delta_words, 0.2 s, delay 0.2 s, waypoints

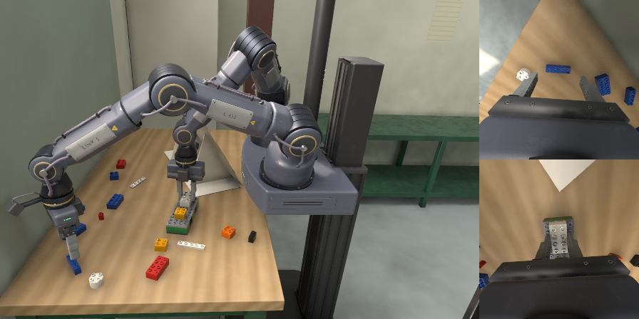R -147 582 925, 0 100 0, 100 0 -10, 30. L -401 562 652, 0 100 0, -65 0 76, 85. Base. Camera 1439, 2 43 90, 100 -4 0

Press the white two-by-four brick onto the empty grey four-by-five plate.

R down 8 ccw 1 close 30 L away 1 B500500500
